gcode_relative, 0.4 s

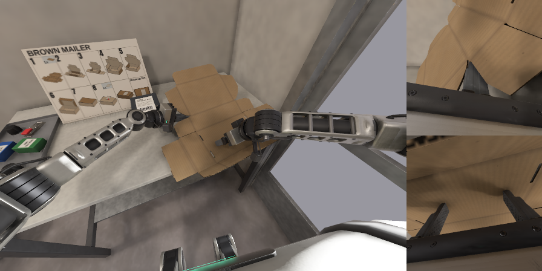R 443 -192 872, 54 17 -82, -31 95 -1, 100. L 580 -42 891, 35 -86 -37, -13 34 -93, 0. Base. Head -12 48. Camera 115 -16 1279, 66 -14 -74, -21 -98 0

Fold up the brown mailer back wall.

T1 G91 G1 X-0.3 Y0.1 Z-2.0 A0.0 B0.0 C0.0 S100.4
T2 G91 G1 X8.8 Y0.6 Z5.5 A-3.6 B-1.4 C0.4 S0.0
